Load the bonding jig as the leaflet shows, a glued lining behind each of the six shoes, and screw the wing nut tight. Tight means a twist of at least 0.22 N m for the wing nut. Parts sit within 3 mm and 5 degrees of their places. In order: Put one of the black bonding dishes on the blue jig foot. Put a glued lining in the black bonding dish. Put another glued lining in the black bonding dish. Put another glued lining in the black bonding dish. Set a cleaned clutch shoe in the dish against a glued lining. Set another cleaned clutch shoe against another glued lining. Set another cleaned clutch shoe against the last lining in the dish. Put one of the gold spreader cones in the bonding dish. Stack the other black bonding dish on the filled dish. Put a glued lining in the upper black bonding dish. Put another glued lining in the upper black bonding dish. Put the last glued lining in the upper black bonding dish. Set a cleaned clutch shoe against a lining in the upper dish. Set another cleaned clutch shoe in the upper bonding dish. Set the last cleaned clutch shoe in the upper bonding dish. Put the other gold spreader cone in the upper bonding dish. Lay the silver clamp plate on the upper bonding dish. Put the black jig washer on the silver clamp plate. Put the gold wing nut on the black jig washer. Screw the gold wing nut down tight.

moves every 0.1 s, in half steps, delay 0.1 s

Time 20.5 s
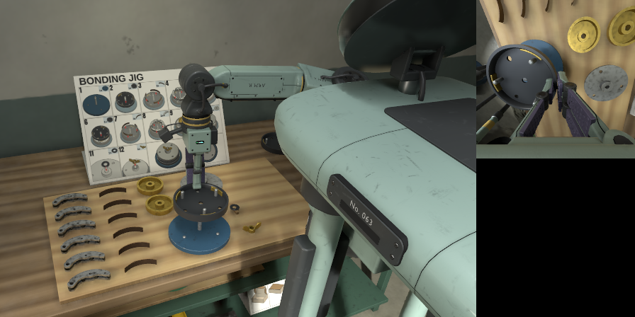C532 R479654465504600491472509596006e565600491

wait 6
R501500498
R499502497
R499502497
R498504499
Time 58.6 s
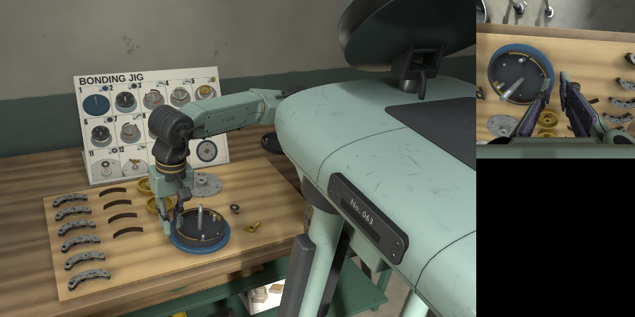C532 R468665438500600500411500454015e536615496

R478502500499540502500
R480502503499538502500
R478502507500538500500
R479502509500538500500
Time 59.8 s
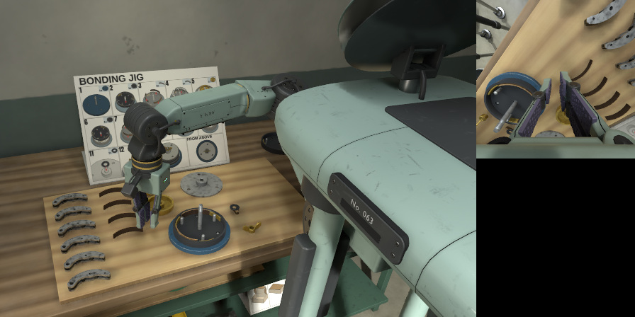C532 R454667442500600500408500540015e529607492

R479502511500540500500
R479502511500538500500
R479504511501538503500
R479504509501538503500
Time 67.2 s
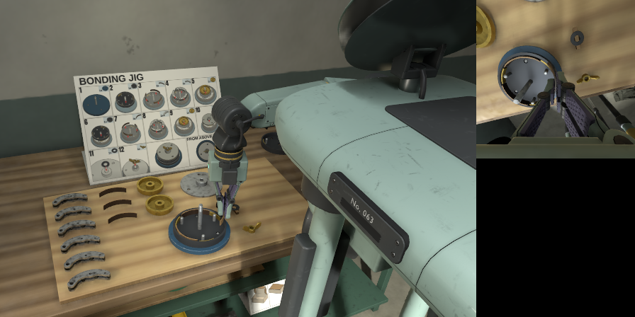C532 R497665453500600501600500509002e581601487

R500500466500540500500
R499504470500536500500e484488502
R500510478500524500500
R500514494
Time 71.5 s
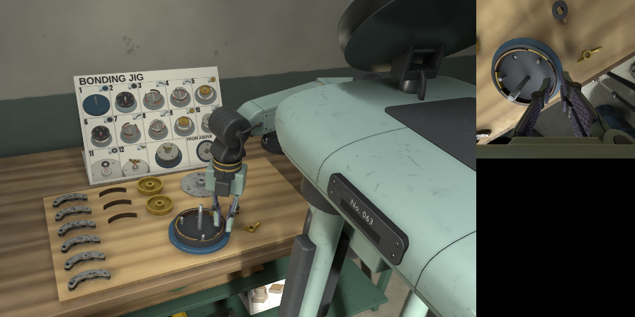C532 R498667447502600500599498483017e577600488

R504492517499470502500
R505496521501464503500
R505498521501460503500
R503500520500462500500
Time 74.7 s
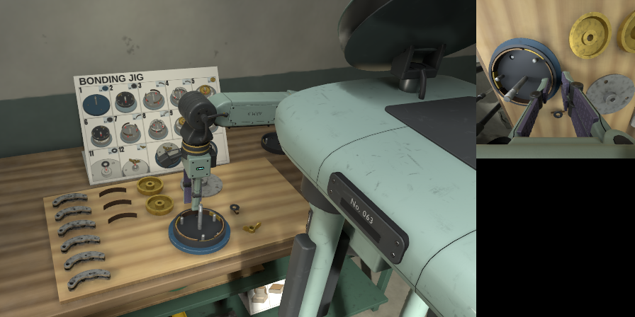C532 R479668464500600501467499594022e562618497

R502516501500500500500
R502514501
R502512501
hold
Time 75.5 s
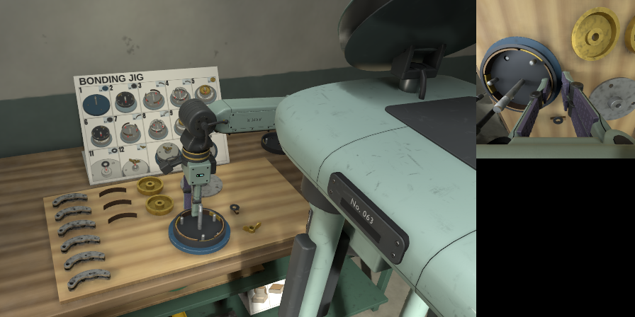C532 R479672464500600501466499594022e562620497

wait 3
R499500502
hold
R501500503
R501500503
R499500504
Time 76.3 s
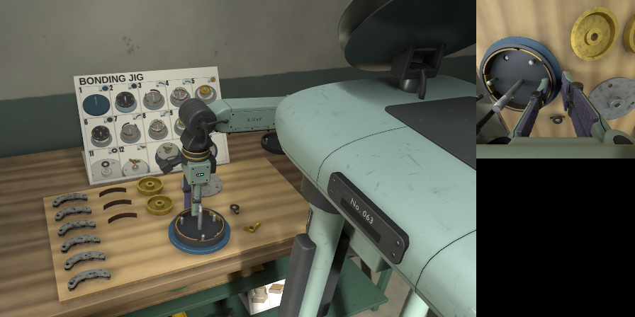C532 R479672464500600501466499594022e563620497

R497498503500498500500
R497498503500496500500
R497500501500496500500
R497502501500496500500
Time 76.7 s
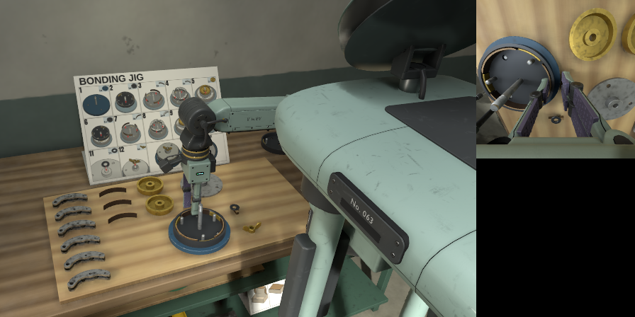C532 R478672465500600500465500594022e562620497

R497502501500494500500
R497500501
R497500501500496500500
hold
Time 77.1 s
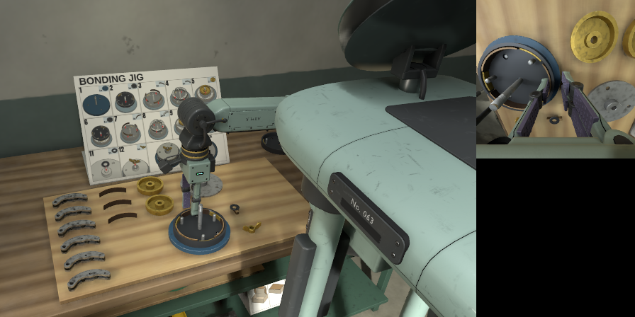C532 R478672465500600500462500593022e562621497

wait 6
R500500500
R501500498
R501498496500500500504
R502490494
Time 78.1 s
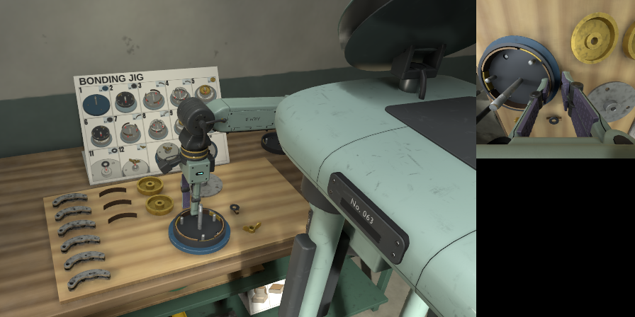C532 R478672465500600500461500592022e562621497

R501478496
R501468498
R495466496
R469474480500498500500
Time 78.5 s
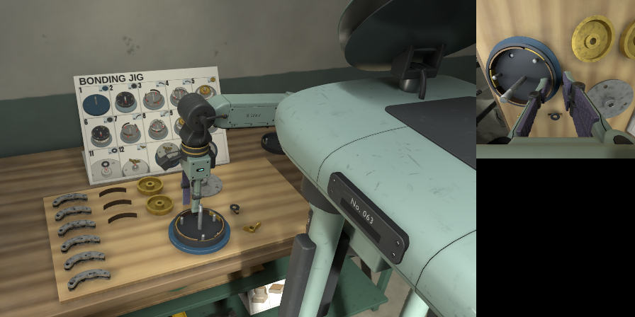C532 R478667464500600500461500592026e561618497

R442484462500498500506
R426492452500496500500
R427494450
R436498443500498500500
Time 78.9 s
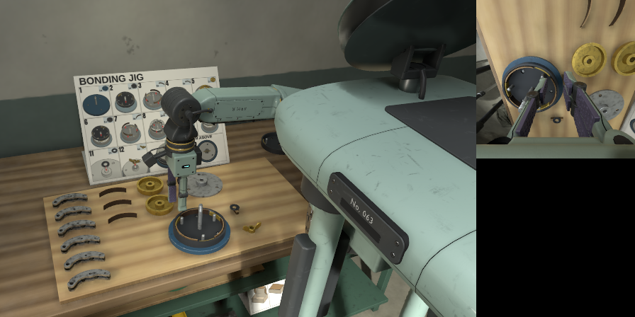C532 R466664456500600500459500591032e544614496

R446502434500498500500
R450506429
R446506428
R446504428499498502500
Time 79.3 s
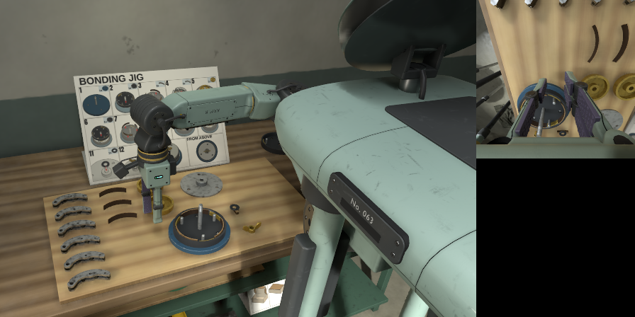C532 R455664443501600500458500591032e527611492

R446502430
R446502428
R446502428
R447504426500498500500
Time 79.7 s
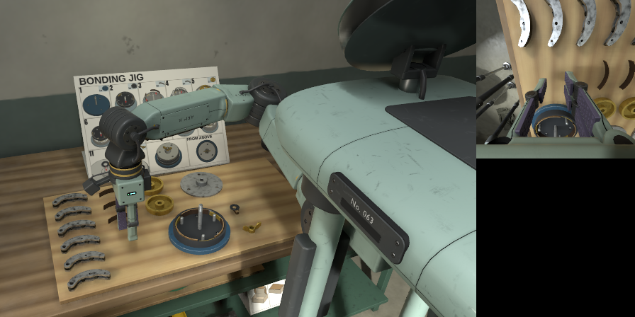C532 R445665430501600500458500591032e514610487

R449506427
R452508434499498502500
R459510446e447510465
R471516463
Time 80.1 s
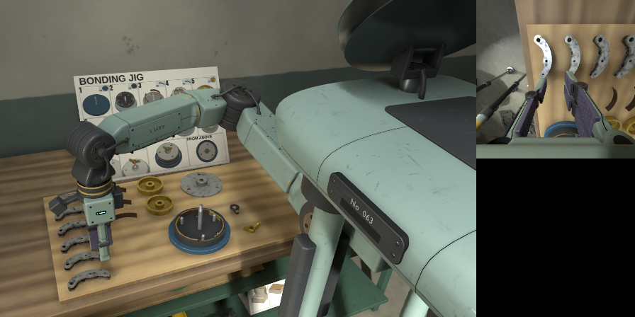C532 R433666413501600500456500590032e496609476

R483522478
R490518492
R495510496
hold
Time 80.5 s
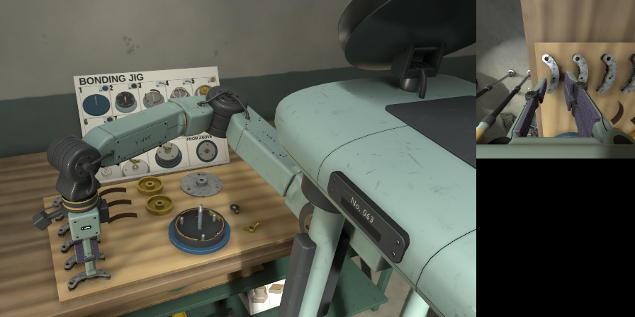C532 R430670409501600500456500590032e493611474

hold
R500500500
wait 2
R500502500
R502504501500500500503
R503508499
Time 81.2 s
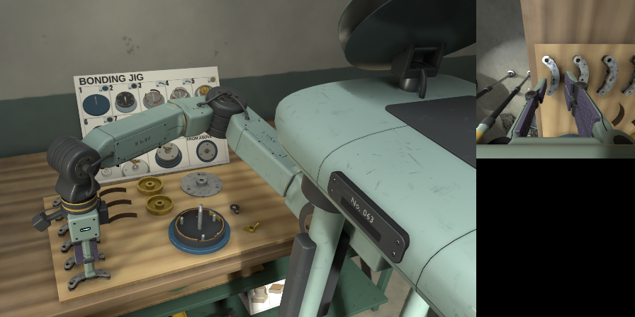C532 R430670409500600500456500590032e493612474

R501512498502502501496
R501516498502504501500
R503518499501504498500
R502516501
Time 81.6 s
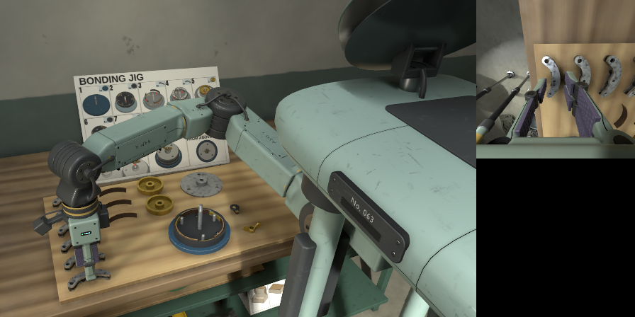C532 R430673409500600501458499591030e492612474

R500514500500502500500
R500510500
R503506499
hold
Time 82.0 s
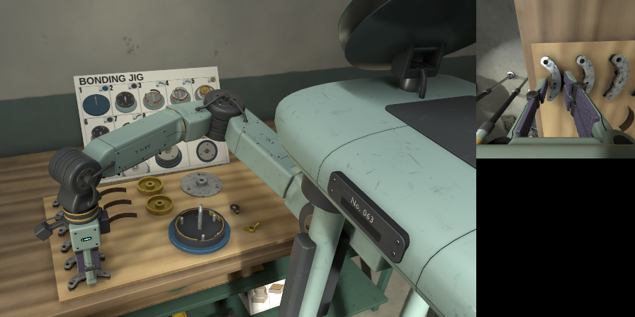C532 R430676409500600501459499591029e492614474

R500500500
hold
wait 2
R499500502500500500493
R499500502500500500471
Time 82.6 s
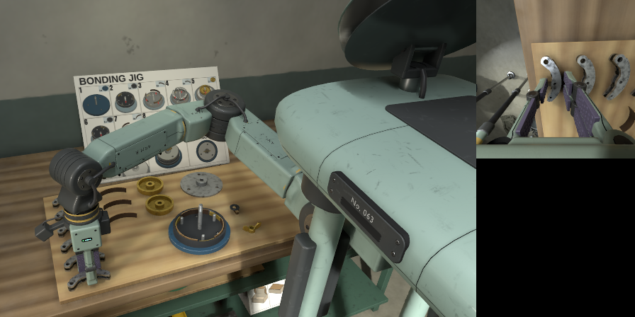C532 R430676409500600501459499591028e492614474

hold
hold
hold
hold
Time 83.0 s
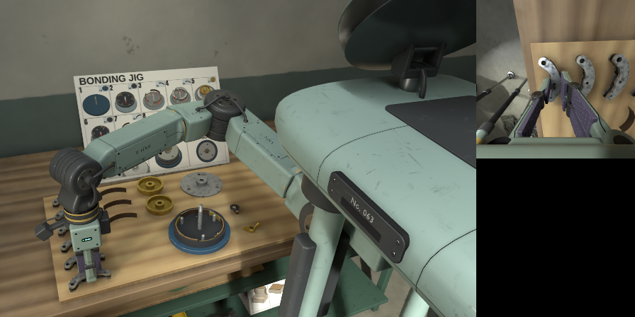C532 R430676409500600501459499591017e492614474

hold
hold
hold
hold
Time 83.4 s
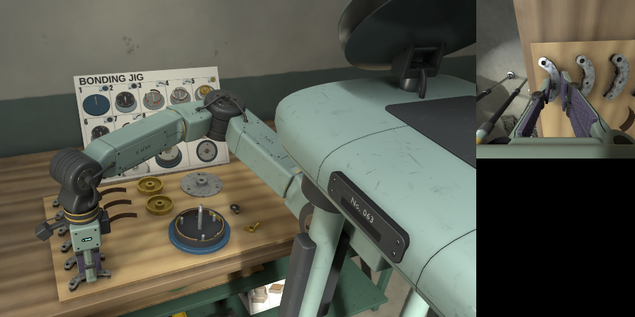C532 R430676409500600501459499591016e492614474

hold
R500496500
R499492502
R499486502
R502478501
R503472503
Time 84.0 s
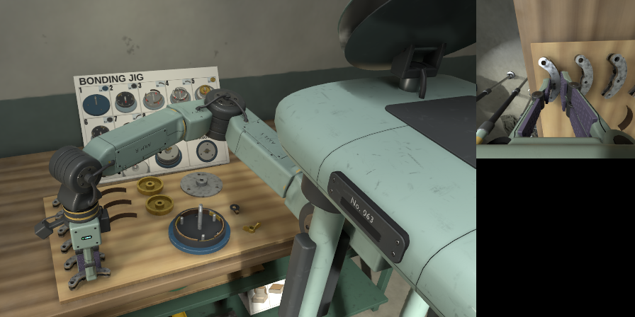C532 R430674409500600501459499591016e493612474

R504464512500502500500
R514458531
R524456548500502500500
R538468557498504499500
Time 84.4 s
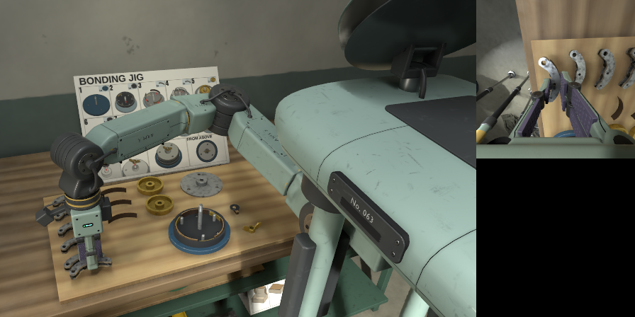C532 R432666413500600501460499592016e498609477

R545484562500506500500
R548494564500506500500
R547496561500506500500
R548498559501508498500
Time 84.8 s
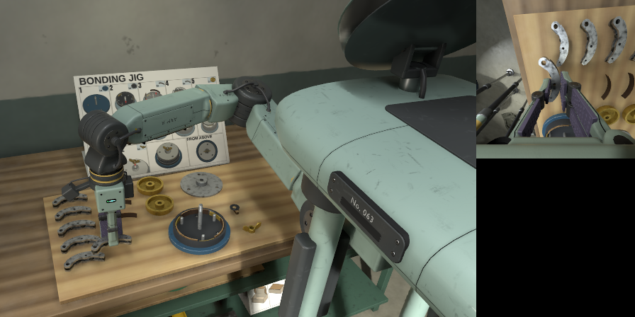C532 R441663426499600500463499593016e512608486

R548500559501508498500
R547498561500506500500e570512529
R548498564500506500500
R550498564501508498500
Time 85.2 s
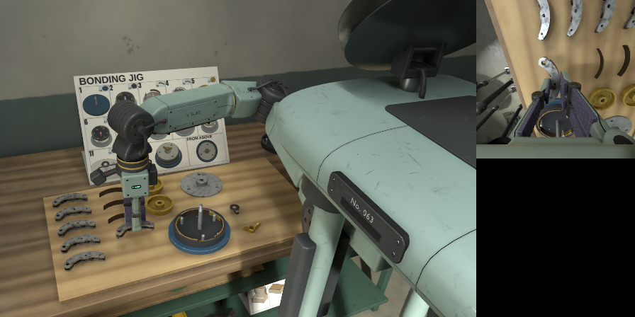C532 R451663439499600500468499595016e527610492

R552498561501508498500
R558500555
R562502545500502500500
R567500539
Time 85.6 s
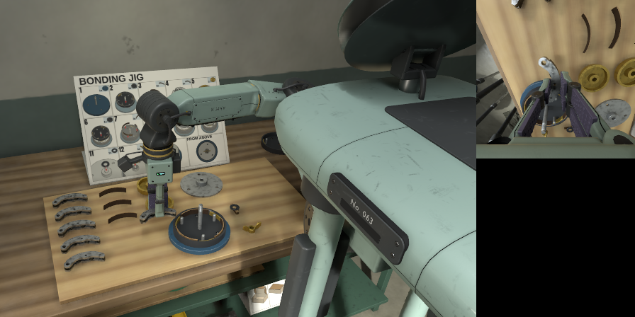C532 R463663451500600501472499596016e543611496

R567500537
R564502533
R556504526
R539508515
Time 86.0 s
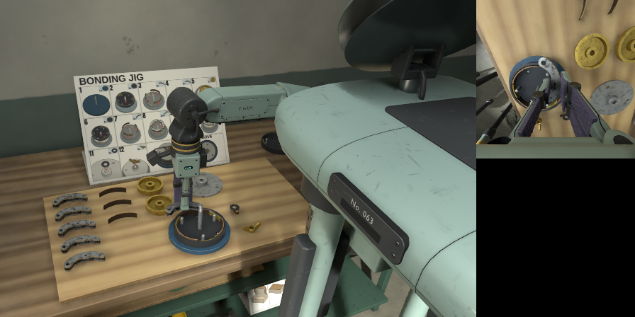C532 R476663458499600501472499596016e559614496

R521512506
R507510503
R504506501
hold
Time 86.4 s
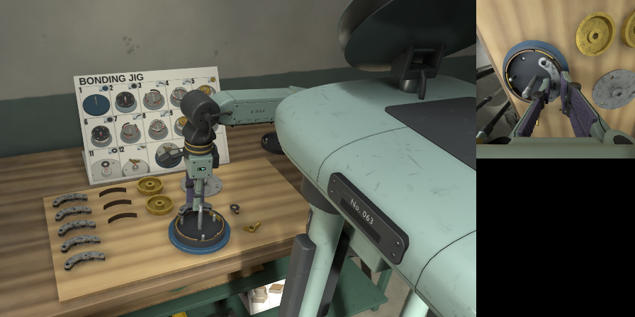C532 R480665460500600501472499596016e563615496

hold
R500500500
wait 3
R498500499
hold
R499502497
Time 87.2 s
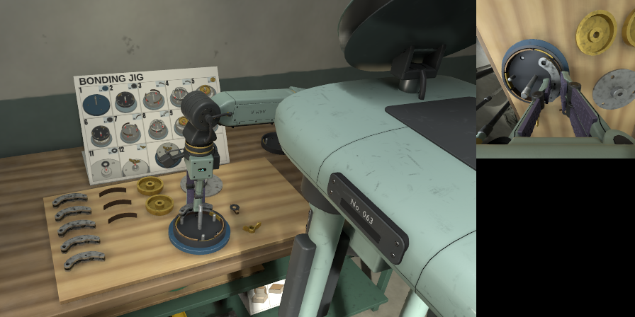C532 R480666460500600501472499596016e562615496

R501502498
R501504498498500499500
R500504500
R500504500
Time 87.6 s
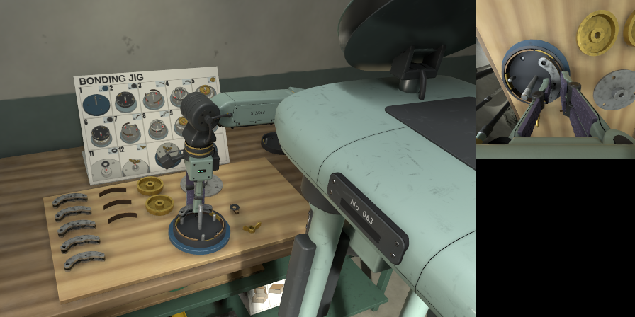C532 R480666459500600500472500596016e562615496

R500504500
R500504500
R500504500
R500504500
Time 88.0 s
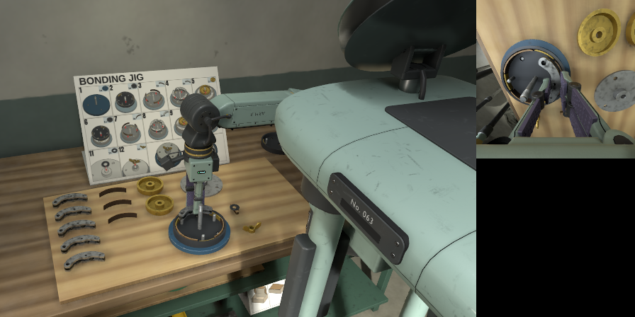C532 R480668459500600500472500596016e562616496

hold
hold
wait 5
R498500499
R498502499502498501500
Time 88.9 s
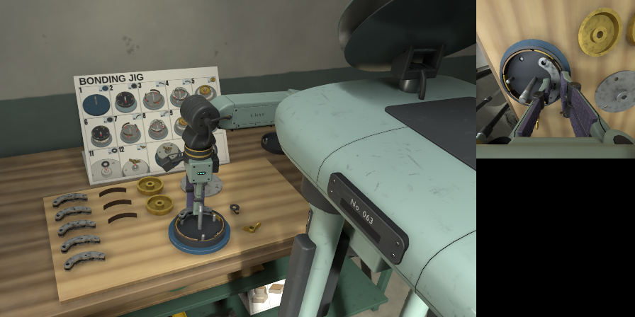C532 R480668459500600500472500596016e562616496

R500502500
R500502500499496502500
R499504502499496502500
R499504502500494500500
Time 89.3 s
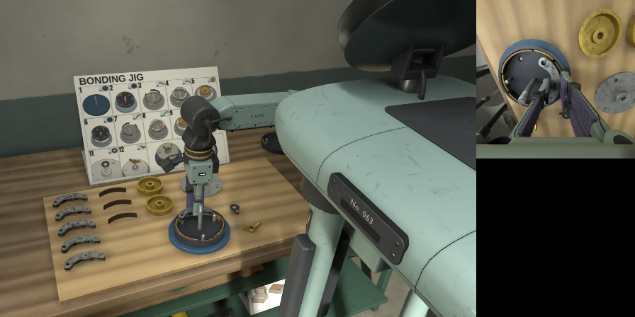C532 R480669460499600500470500595016e563617496

R499504502500494500500
R498502499500496500500
hold
hold
